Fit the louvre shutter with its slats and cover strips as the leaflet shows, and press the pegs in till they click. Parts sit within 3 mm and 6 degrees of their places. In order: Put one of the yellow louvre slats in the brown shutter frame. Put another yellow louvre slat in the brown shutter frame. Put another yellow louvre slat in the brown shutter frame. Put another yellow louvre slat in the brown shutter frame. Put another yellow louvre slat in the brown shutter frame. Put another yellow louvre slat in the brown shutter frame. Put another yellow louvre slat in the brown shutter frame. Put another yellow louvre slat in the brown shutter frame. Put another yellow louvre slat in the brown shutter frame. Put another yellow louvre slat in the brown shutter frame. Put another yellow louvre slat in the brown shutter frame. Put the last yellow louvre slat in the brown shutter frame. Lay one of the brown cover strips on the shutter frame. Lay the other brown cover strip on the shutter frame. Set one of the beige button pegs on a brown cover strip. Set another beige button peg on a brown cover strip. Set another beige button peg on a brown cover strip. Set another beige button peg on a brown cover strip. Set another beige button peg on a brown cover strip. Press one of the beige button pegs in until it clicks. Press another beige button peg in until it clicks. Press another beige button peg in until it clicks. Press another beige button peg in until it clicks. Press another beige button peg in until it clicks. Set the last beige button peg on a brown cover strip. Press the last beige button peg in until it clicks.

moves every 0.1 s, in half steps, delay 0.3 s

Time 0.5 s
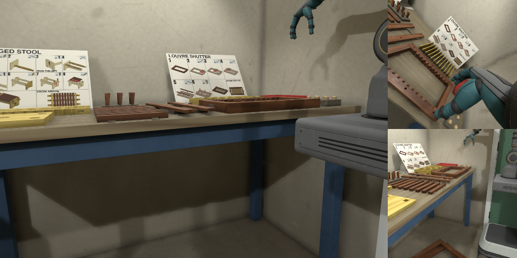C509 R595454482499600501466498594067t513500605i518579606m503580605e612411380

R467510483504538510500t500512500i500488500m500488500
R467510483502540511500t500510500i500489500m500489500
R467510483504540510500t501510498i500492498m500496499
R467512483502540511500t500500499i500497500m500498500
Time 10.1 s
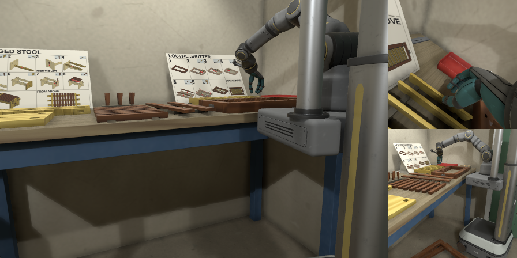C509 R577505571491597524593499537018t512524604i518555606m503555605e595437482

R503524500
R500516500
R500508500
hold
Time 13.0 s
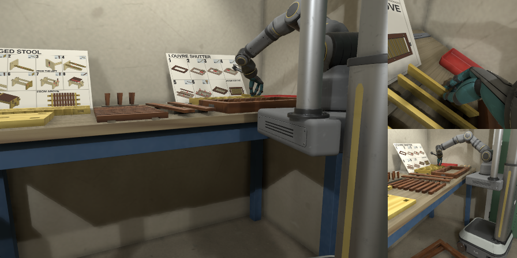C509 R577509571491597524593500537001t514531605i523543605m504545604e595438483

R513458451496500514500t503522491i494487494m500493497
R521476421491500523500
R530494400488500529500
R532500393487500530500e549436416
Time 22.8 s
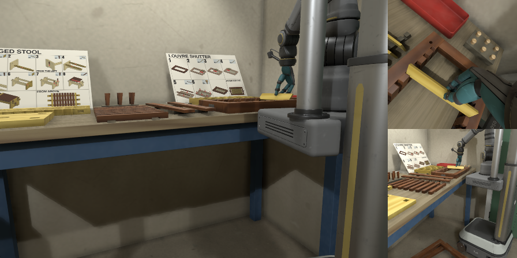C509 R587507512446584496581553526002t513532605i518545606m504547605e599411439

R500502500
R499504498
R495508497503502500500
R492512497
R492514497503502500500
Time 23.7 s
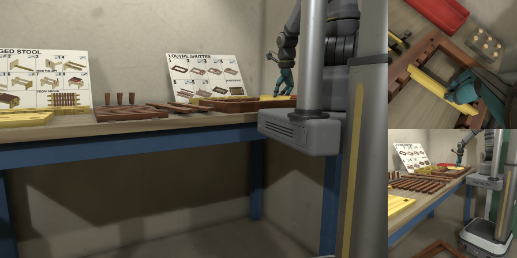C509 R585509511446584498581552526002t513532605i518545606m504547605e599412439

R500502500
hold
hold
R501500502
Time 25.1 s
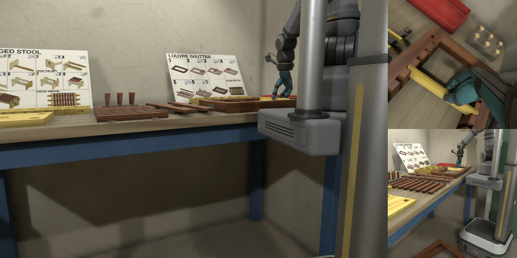C509 R584511510447585499582552525008t513528605i518548606m504549605e599412440

Rt500501499m499500500
hold
hold
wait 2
R504494502
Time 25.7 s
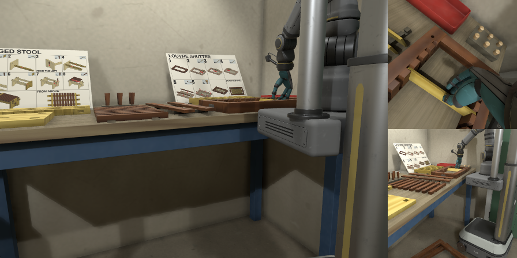C509 R584511510447585499582552525013t513527604i518553606m503552605e599412440

R507486505
R512474508
R513464515
R505458533502500499500
R492456558503500495500
R477468583508500488500
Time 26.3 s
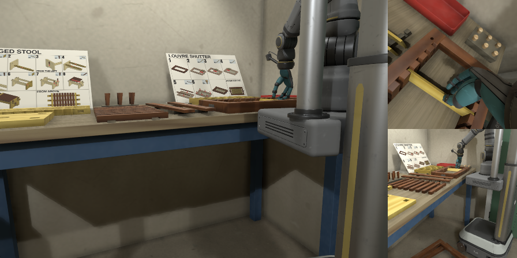C509 R585509511447585499582552525013t513527604i518553606m503552605e599411439

R470480603513500478500e555522590
R465494612518500471500
R465498615519500467500
R462500615521500466500
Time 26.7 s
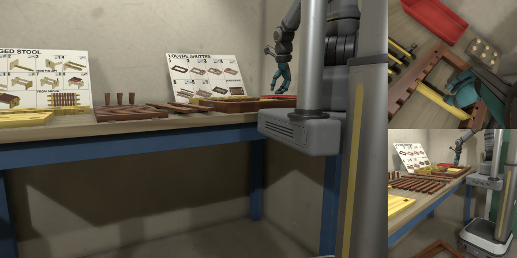C509 R585502519449586500583549526013t513527604i518553606m503552605e601412442

R461500616521500466500
R462498618522500468500
R463500616522500468500
R467502611521500466500
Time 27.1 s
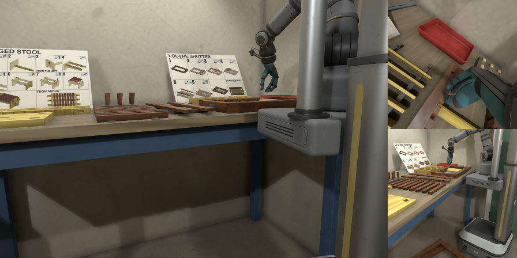C509 R578502541468594510591528531013t513527604i518553606m503552605e605421465

R470510603519498467500e441578572
R478528575516498476500e455568555
R487546543
R493550517506500495500
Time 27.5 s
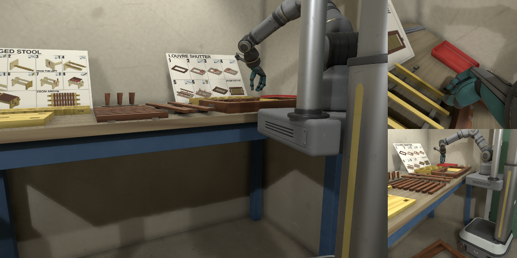C509 R573502558484597520594509532013t513527604i518553606m503552605e599430476

R500542506
R501528502
R500518500
R500508500
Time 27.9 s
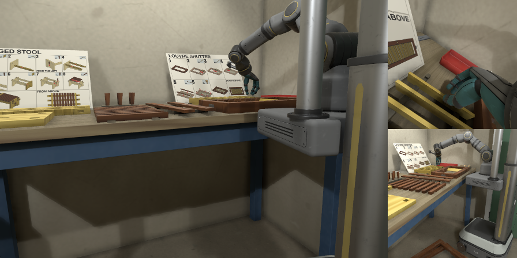C509 R570509569494596526594497533013t513527604i518553606m503552605e592440485

hold
hold
hold
Rt500504500i500493499m500496500
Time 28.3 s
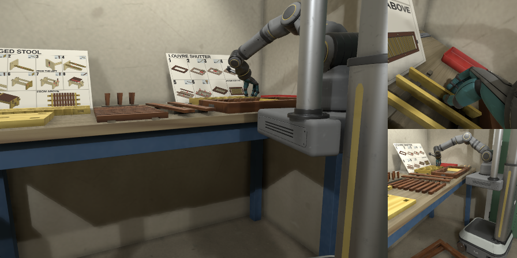C509 R570512569494596526594496533013t513527604i518553606m503552605e592441485

hold
Rm500496500
Rt500503500i499495500m500496500
Rt500499500i500498500m500496500
Ri500501500m500495500
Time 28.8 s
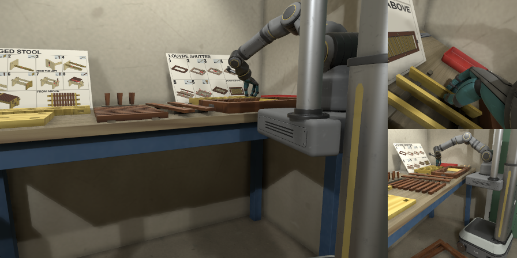C509 R570512569494596526594496533005t513530604i518547605m503548605e592441485

Rt500502499i500498499m501500500
Rt501508498i499496498m500500499
Rt501511497i499494498
Rt501509498m500498499
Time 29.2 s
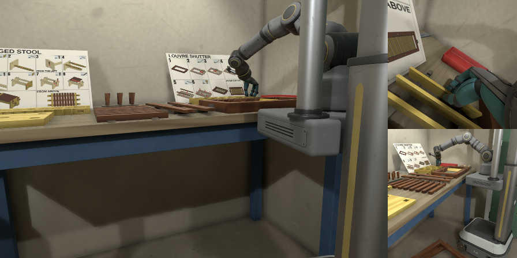C509 R570512569494596527594496533004t512528604i518546605m503545606e592441485

hold
Rt501507498i500494498
hold
R503496500
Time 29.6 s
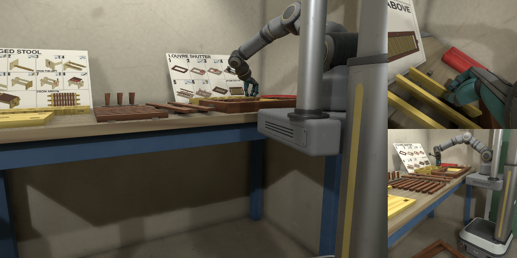C509 R570512569494596526594496533002t513531604i517545605m503547605e592441485

R501490502
R501482502
R498472501
R498464501
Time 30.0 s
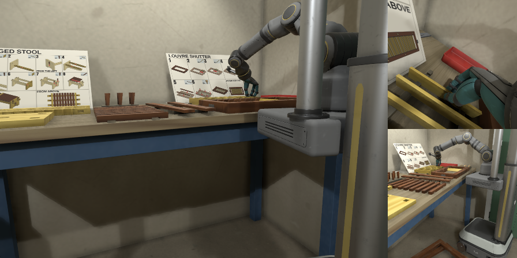C509 R570512569494596526594496533002t513531604i518545605m503546605e592441485

R502454499
R505444493498500501500
R516448473497500508500
R531462441493500519500
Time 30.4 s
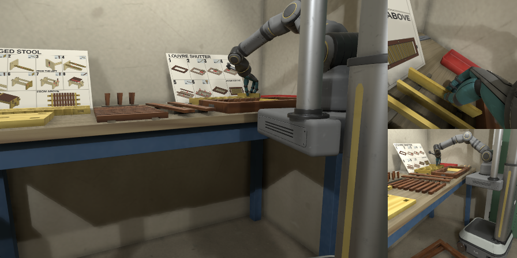C509 R570506569494596526594496533002t513531604i518545605m503546605e592439484

R547482414490500528500e567422431
R557492401487500530500
R558498399487500530500
R558500399485500532500
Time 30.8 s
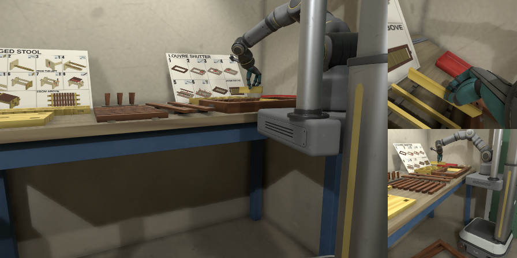C509 R574499561486596524594506533002t513531604i518545605m503546605e598430476

R558502399485500532500
R560504401486500533500
R558506402486500533500
R557506403486500533500
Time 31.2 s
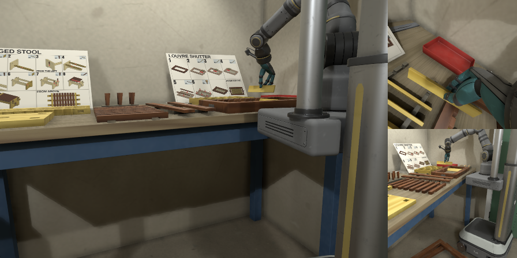C509 R583499544469593517591525532002t513531604i518545605m503546605e606418460

R554508403485500532500
R551510406485500529500
R537512423488500523500
R516512452
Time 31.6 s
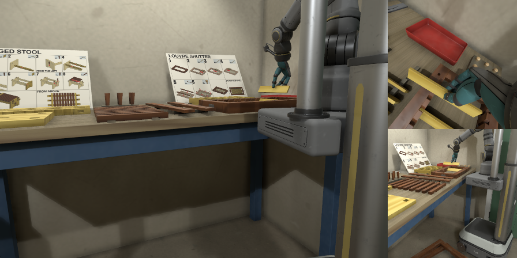C509 R591500529453588511586542530002t513531604i518545605m503546605e605413447

R502512477497500508500
R496510493
R496508498
hold
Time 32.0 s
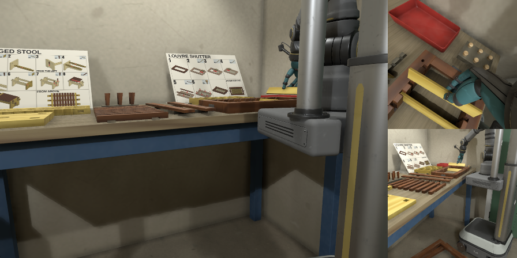C509 R596502516443582506580554527002t513531604i518545605m503546605e597411436

hold
hold
hold
R500502500
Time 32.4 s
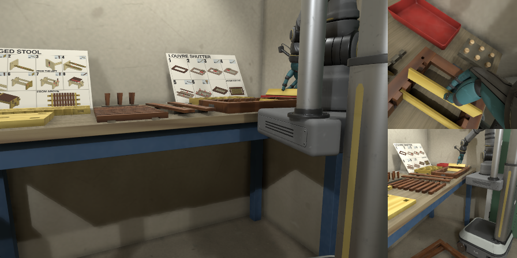C509 R596503516442581506579555527002t513531604i518545605m503546605e597411436

R500504500500502500500
R496506498
R496508498502504499500
R494508500
R497506500502504499500
R497504500
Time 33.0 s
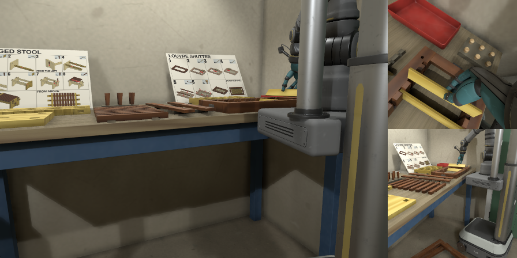C509 R595504515442581506580555526002t513531604i518545605m503546605e597411436

hold
hold
hold
hold
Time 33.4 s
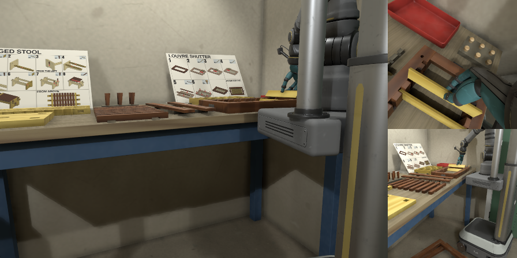C509 R594505515443582508580554525002t513531604i518545605m503546605e597411436

R500502500
R497506500
R496508498498502501500
R495510497
R495510497
R492514497
R489516496
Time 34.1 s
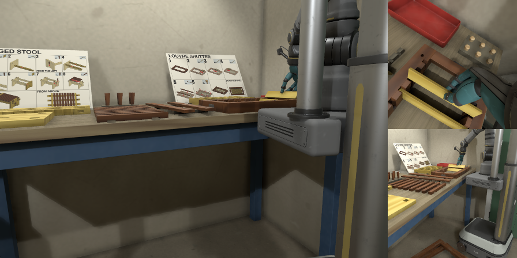C509 R594506515442581508580554524002t513531604i518545605m503546605e598411437

R489518496
R489518496
R492516497
R493512498
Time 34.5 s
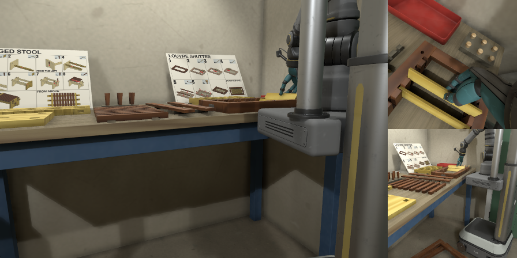C509 R593508514442581508580555524002t513531604i518545605m503546605e598411437

hold
R497502500
hold
hold
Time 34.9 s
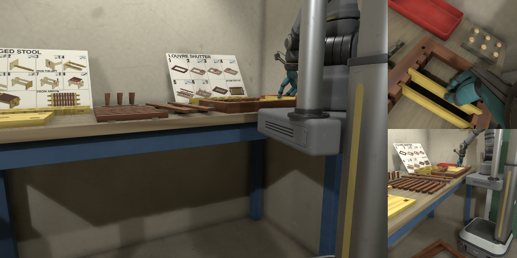C509 R591511513442581508580555524002t513531604i518545605m503546605e599411439

R501500502
Rt500505499i499496499
Rt500502500i500499500m500499500
Rt500499500i500501500m500501500
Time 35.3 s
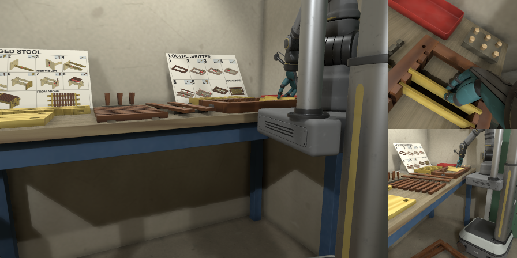C509 R590511513442581508580555524002t513531604i518545605m503546605e599411439

Rt500499500i500501500m500502500
Rt500498500i500502500m500502500
Rt500498500i500503500m500503500
Rt500497500i500503500m500503500
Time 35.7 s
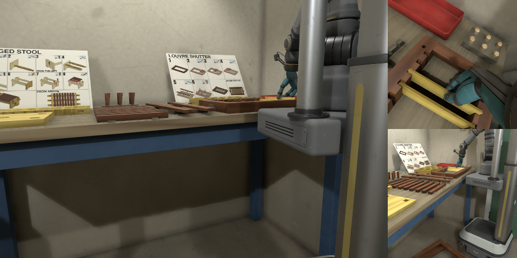C509 R590511513442581508580555524004t512529605i518546606m503547606e600411439

Rt500498500i500504500m500504500
Ri500504500
hold
hold
